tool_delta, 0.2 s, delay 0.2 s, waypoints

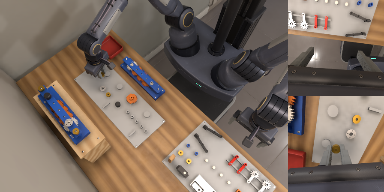R -235 925 525, 0 100 0, -47 0 -88, 20. L 323 821 215, 0 100 0, -70 0 71, 110. Base. Camera 990, -4 91 41, 100 4 0

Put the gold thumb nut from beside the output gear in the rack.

R483532520500500532497 L500500500
